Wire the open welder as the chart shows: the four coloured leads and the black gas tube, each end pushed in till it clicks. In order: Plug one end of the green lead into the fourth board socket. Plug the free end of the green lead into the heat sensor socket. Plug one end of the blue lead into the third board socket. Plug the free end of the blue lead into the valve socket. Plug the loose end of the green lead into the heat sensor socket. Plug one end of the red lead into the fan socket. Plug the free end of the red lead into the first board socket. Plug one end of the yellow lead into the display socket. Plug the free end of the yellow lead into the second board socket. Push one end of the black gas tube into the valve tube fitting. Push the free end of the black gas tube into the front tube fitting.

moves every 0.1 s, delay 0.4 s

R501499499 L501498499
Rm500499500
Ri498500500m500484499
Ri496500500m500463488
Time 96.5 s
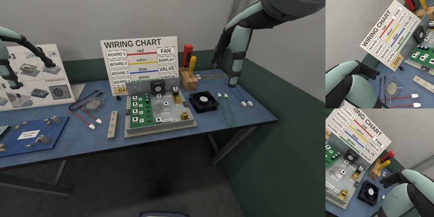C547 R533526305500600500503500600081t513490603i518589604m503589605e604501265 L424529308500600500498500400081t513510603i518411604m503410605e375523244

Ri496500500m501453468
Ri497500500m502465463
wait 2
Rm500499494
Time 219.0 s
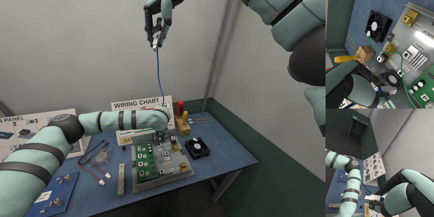C535 R498503330492598480405499530000t513530604i514548606m505538552e563503290 L490606346447580529420464452000t512469604i514451605m506463556e424557305

R508557498508495500500i505473486 L470534492505509488500m500499498
R513564505508495501500 L475541493504508489500
R519566510508495501500 L480542493504506491500
R522562510508496500500 L484539494504505493500
R520550507508496500500e524536499 L491532495502503496500
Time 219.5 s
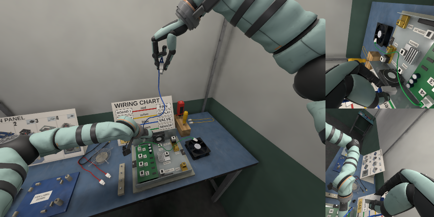C535 R501524333493600496403494521000t513530604i514548606m505538552e580517295 L474614343475586545407490466000t511469604i514451605m506463553e396568289

R515536503508495500500 L496525496501501498500
R509524500508495500500 L499518497t507474488
R504514497508496500500 L499511498
R501507497505498500500 L500506498
hold
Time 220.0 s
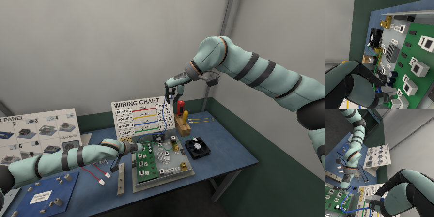C535 R511554338492599511401491512000t513530604i513548606m505538552e595536295 L466633340488585551404503473000t510469604i514452605m506462552e388580276

hold
R501498499
hold
L500498500501498498500
L500498500502496497500
L501499500503494496500
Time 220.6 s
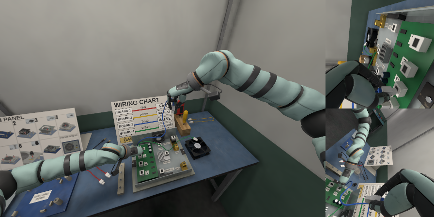C535 R512558338491598518401490507000t513530604i513548606m505538552e598539295 L466637340488585551404503473000t511469604i514452605m506462552e388582275

L501500500503493494500
L501499500503493494500
L501499499503493495500
L501499499503493495500
L501499500503495496500t508474487
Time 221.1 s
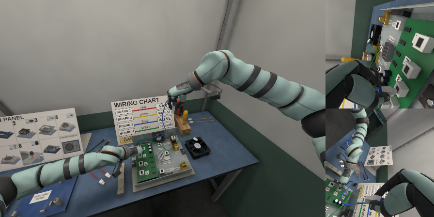C535 R512558338491598518401490507000t513530604i513548606m505538552e598539295 L466637340490584553407510465000t511469604i514452605m506462552e388587272

L501499500502497498500
L501499499
hold
hold
hold
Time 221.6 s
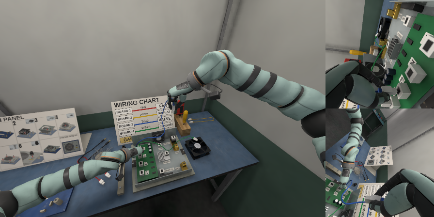C535 R512558338491598518401490507000t513530604i513548606m505538552e598539295 L467637341491583556412519457000t512469604i514451605m506462552e390595267

Lt502474488i505525487
hold
hold
L500499499501502501500
L500499499503504502500
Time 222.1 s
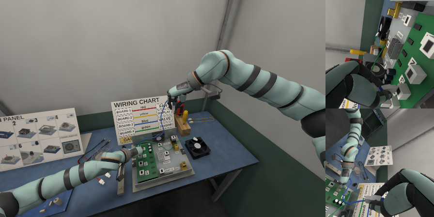C535 R512558338491598518401490507000t513530604i513548606m505538552e598539295 L467637341491583556412519456000t516469604i513451605m506462552e390595267

Rt505526488i506472485 L500499498504505503500t500475488i505526487
L500499498505506504500
L500499498507508504500
L500499498507508504500
L500499499506508504500
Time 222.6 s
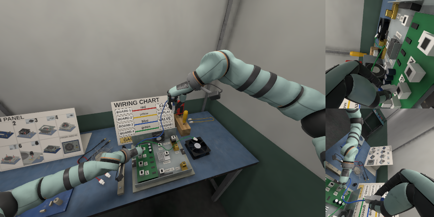C535 R512558338491598518401490507000t513530604i513548606m505538552e598539295 L467637340491580559410518461000t516469604i513451605m506462552e389594266

L500499499506508504500
L500499499506507504500t499475488i505526486
L500499499505506504500
L500498499503504502500
L500498499
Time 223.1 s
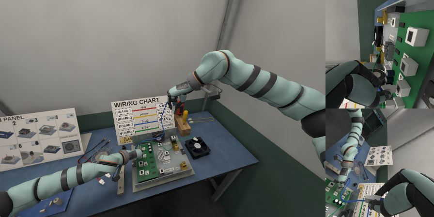C535 R512558338491598518401490507000t514530604i513548606m505538552e598539295 L467637341495572569404515478000t516469604i513451606m506462552e387592266

hold
hold
Rt502526488
hold
hold
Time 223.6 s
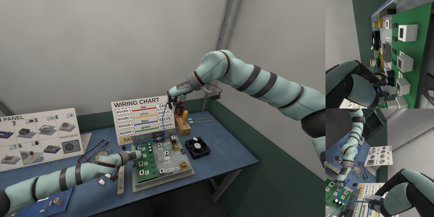C535 R512558338491598518401490507000t514530604i513548606m505538552e598539295 L467637341497568573402512484000t512469604i513451606m506462552e387590266

hold
L501498499489491491500t507476489
L501498500480484483500
L501499500486489488500
L500500499
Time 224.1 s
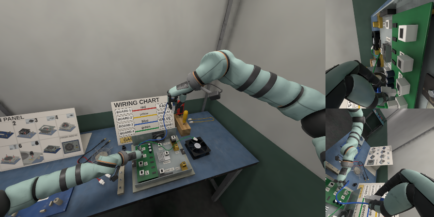C535 R512558338491598518401490507000t514530604i513548606m505538552e598539295 L467637341497568573402512484000t508468603i514451605m506462552e387590266

L500500499t509476489
L500501499
L501502499
L501502499
L501503499
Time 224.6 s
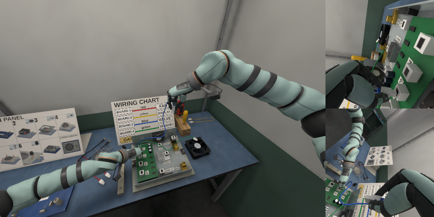C535 R512558338491598518401490507000t514530604i513548606m505538552e598539294 L467638340499581558409523466000t508468604i514451605m506462552e387592267

L501505499t510475489
hold
Lt508475489
L499504500
hold
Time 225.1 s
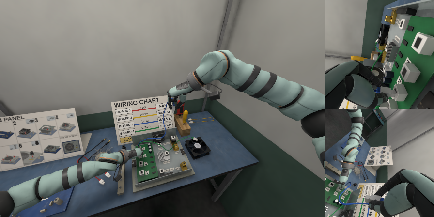C535 R512558338491598518401490507000t514530604i513548606m505538552e598539295 L467639341499581559409523466000t507468603i514451605m506462552e388593267

hold
hold
hold
hold
L499501500
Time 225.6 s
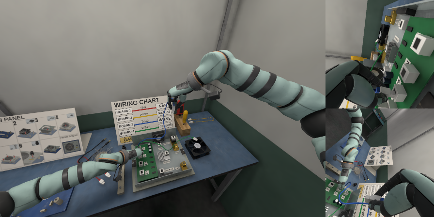C535 R512558338491598518401490507000t514530604i513548606m505538552e598539295 L467640341499581559409523466000t505467603i514451605m506462552e388593267

L499499500
Rt502525489 L499497500
L499496499
L499496498
L499496497
hold
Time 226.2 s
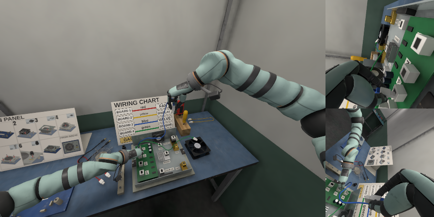C535 R512558338491598518401490507000t514530604i513548606m505538552e598539295 L467639341499581558409523466000t505468603i514452605m506462552e388592267

hold
Rt502526488 L501500499
L501501499
L500502499
L500502499
